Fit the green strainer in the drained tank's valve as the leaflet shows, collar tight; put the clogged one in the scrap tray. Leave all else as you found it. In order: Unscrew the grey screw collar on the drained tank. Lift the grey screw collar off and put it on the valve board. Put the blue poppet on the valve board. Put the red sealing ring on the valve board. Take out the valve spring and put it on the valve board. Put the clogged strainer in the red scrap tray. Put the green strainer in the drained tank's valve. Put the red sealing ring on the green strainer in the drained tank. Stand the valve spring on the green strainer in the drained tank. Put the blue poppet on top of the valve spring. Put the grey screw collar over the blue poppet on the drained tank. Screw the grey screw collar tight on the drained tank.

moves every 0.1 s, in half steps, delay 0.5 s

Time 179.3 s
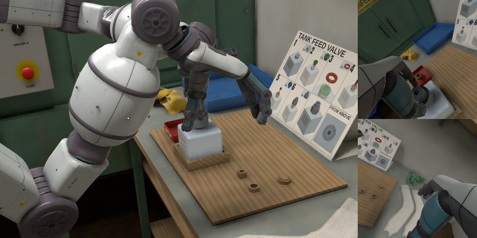C526 R513605461500600499598500517119t521487652i530630654m506630655e421639448 L503642560500600500517500401031t521477653i522407655m509445593e416577599

Lt500496500i501506500
Lt500496500i501506500
Lt500495500i500503500
Lt500496499i500506499
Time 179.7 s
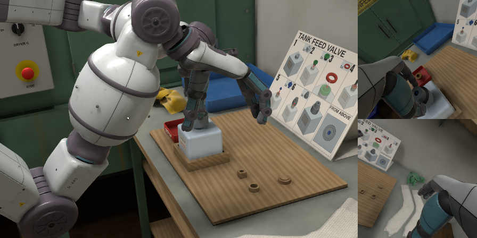C526 R513605461500600499598500517119t521487652i530630654m506630655e421639448 L503642560500600501517501401028t521476653i522410655m509445593e416575599

Lt500491498i501511497m500500496
Lt501486496i502516495
Lt501486497m500500496
L500500500500516500500t501485497i502515496m500500496
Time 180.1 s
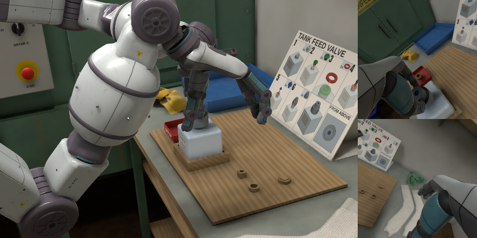C526 R513605461500600499598500517119t521487652i530630654m506630655e421640448 L503642560500600501517501401020t522471654i523417656m509445593e416575599

L500500500498540500500t501486497i502514497m500500496
L500500500498562500500t501491498i502510498m500500496
L500500500498580498500t501490498m500500496e436462538
L502500500498594498500t501489498i502512497m500500496
L502500500496604498500t501487498i502514497m500500496
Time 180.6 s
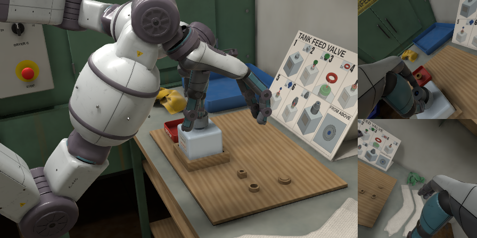C526 R513605461500600499598500517119t521487652i530630654m506630655e421640448 L503642560500600501515501401018t521470653i523418655m509445588e416575599

L502500498496608498500t500486497i502515496e400452539
L500502498496608498500t500485497i502516496m500499498
L500500498496600496500
L500500498494586496500t501485497
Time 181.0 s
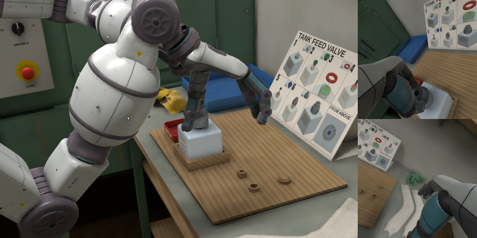C526 R513605461500600499598500517119t521487652i530630654m506630655e421640449 L504642561500600501466501406018t522470653i523418655m509445583e408570605

L500502498494576498500
L500502500494568500500e480472505
L500502500496560500500
L500502500496554500500
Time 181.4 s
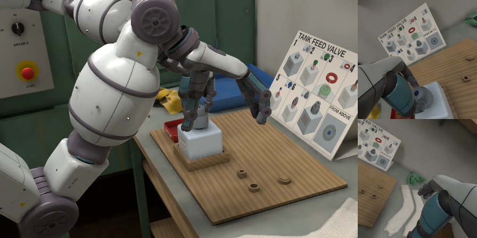C526 R513605461500600499598500517119t521487652i530630654m506630655e421640449 L504642561499600502409500458018t521470653i523418655m509445579e389561612

L500502498496554500500
L500502500496554500500
L500502500498554500500e518494499
L500500498498552500500
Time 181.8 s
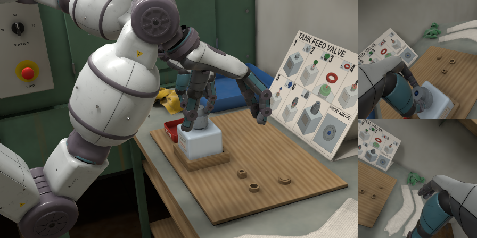C526 R513605461500600499598500517119t521487652i530630654m506630655e421640448 L504642560500600501401500512018t521469653i523418655m509444579e381555614

L502500498498554502500
L502500498498562502500e532534490
L500500498500570500500t501487497i502514496
L500502498500564500500t500494499i501506499
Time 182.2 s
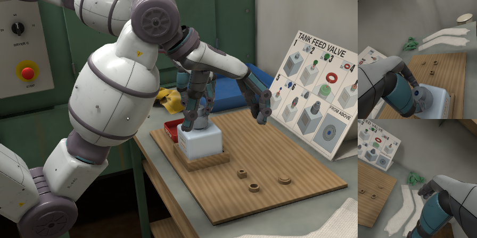C526 R513605461500600499598500517119t521487652i530630654m506630655e421639448 L504643560500600500413500550018t521469653i523418655m509444579e381554614

L500500498500550502500t499500500i500499500
L500500500500530502500t500501500
Li500499500
L500500500t500501500i500499500
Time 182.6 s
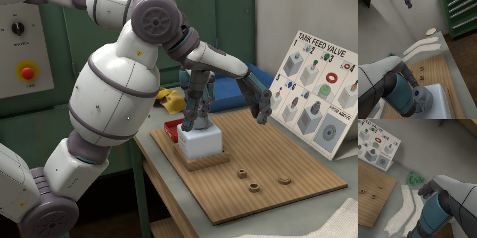C526 R513605461500600499598500517119t521487652i530630654m506630655e421640448 L504643560500600500442500582018t521469653i523418655m509444579e387556613

L500500500t500501500i500498500
L500500500500484500500t500505500i499494500m500501502
L500500502500462500500t500508499i499491499m500501507
L500500502500446502500t500508499m500502509
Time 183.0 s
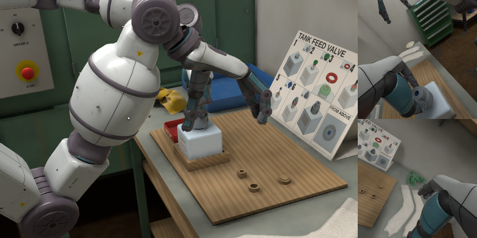C526 R514605461500600499598500517119t521487652i530630654m506630655e421640448 L504643560500600499470501595020t522471654i523417655m509444579e395561611

L498500500500436500500t500503500m500501509
L498502502500432500500t500499500m500500507
L498500502500436500500t500497500
L500500500502442498500t500498500
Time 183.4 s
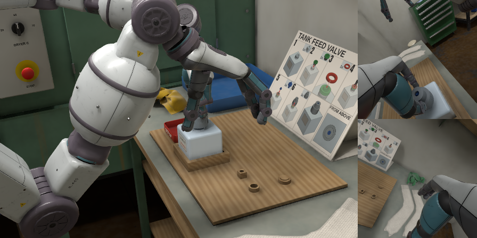C526 R514605461500600499598500517119t521487652i530630654m506630655e421640448 L504643559500600500462500593026t521475654i522412655m509445580e394560611

L500500500502444498500
L500500500500444498500
L498500500500444498500
L498500500502442500500
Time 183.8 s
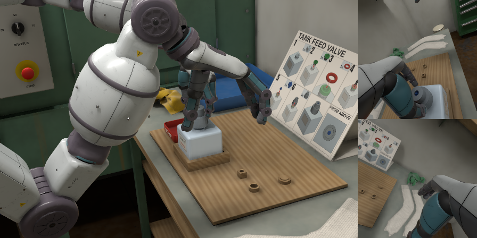C526 R513605461500600499598500517119t521487652i530630654m506630655e421640449 L504643560499600499425499566032t521479653i522407654m509446591e385557613

L500498502502442500500
L500500500502438500500
L500500502504428500500
L500500500504420500500e540524490
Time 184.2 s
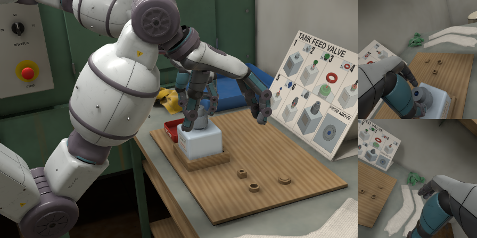C526 R513605461500600499598500517119t521487652i530630654m506630655e421640449 L504643560499600499404500529031t521478653i522407654m509446592e380556614

L502500500504410500500
L500500502504400500500
L498504500504392502500e596552467
L500500500504390502500
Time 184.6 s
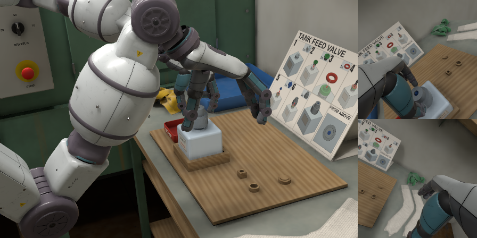C526 R513605461500600499598500517119t521487652i530630654m506630655e421640448 L504643560499600498401499485031t521478653i522407654m509446592e380558614

L500500498506398504500
L500496498506412504500e584542453
L498498496504430504500
L498500498502448504500e547516473
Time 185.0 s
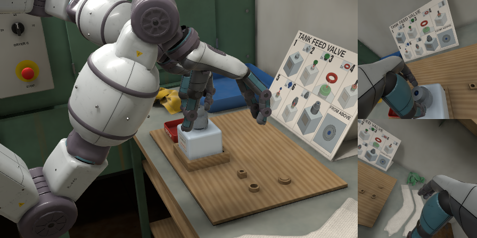C526 R513605461500600499598500517119t521487652i530630654m506630655e421639448 L504642561501600498434499425031t521478653i522407654m509446592e391565611

L498502500502470504500
hold
L500500500502498502500
hold
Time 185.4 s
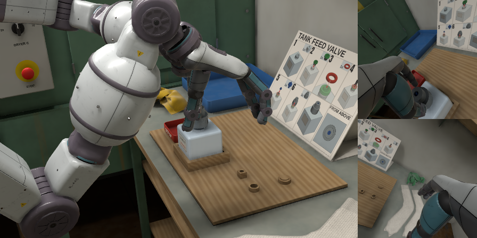C526 R514605461500600499598500517119t521487652i530630654m506630655e421640448 L504642560502600499498499400031t521478653i522407654m509446592e409575602

hold
hold
Lt500498500i500501500
Lt500496500i500504500
